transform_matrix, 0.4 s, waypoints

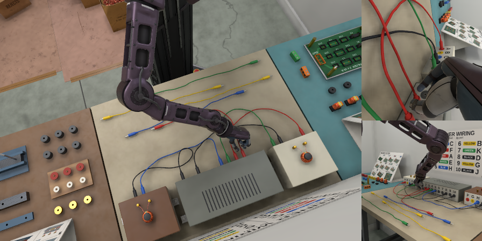R 507 -217 43, 55 -27 -79, 44 90 -1, 7, tips 13 25 104, 13 54 105, 5 37 62, -8 34 55, -18 32 50. Base. Camera 544 -514 965, -28 23 -93, 72 69 -5
matrix: -0.711 0.439 0.549 0.507 0.344 0.898 -0.273 -0.217 -0.613 -0.005 -0.790 0.043; gripper: 0.007; thumb: 0.013 0.025 0.104; index: 0.013 0.054 0.105; middle: 0.005 0.037 0.062; ring: -0.008 0.034 0.055; little: -0.018 0.032 0.050
base: 0.000 0.000 0.000

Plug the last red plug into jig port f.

matrix: -0.618 0.627 0.474 0.442 0.494 0.779 -0.386 -0.216 -0.611 -0.004 -0.792 0.083; gripper: 0.008; thumb: 0.012 0.025 0.104; index: 0.013 0.053 0.105; middle: 0.005 0.037 0.063; little: -0.018 0.033 0.050
